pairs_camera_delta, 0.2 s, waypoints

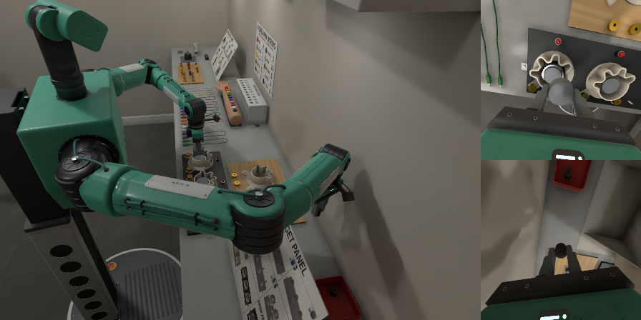R 252 159 950, -4 78 62, -83 32 -46, 22. L -192 -51 1332, -3 78 63, 20 62 -76, 49. Base. Camera 900, 3 -78 -62

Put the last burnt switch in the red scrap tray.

R: position x=+7 y=+20 z=-27 rotation rx=-0.3 ry=+6.9 rz=+5.5 grip=-22 | L: position x=+0 y=+0 z=+0 grip=-10
